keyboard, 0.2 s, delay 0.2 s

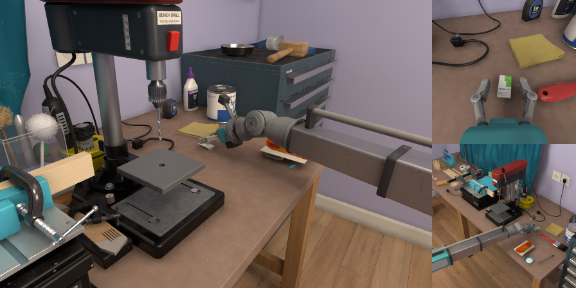R -14 344 802, -69 45 57, 64 1 76, 48. Camera 1138, 1 41 91, 100 -2 0

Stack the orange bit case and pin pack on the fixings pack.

> a1 f7 w1 k2 l2
